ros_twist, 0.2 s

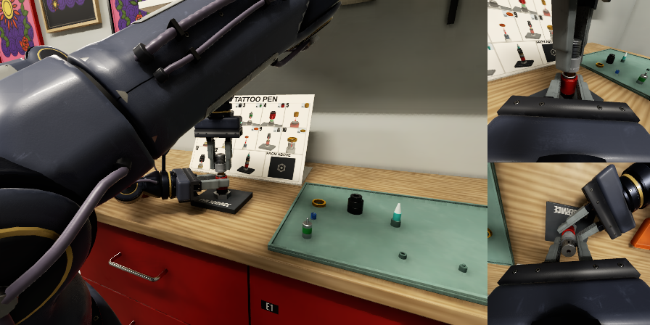R 542 -98 105, 0 0 -100, -25 97 0, 29. L 543 -99 61, 73 -68 -9, -68 -73 0, 29. Base. Camera 16 -403 288, 87 40 -29, 41 -91 -3

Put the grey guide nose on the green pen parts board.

right_twist: {linear: {x: -0.002, y: 0.004, z: 0.043}, angular: {x: 0.00, y: 0.00, z: 0.00}}
right_gripper: {position: 0.000}
left_twist: {linear: {x: 0.000, y: 0.000, z: 0.000}, angular: {x: 0.00, y: 0.00, z: 0.00}}
left_gripper: {position: 0.000}
cmd_vel: {linear: {x: 0.000, y: 0.000}, angular: {z: 0.00}}
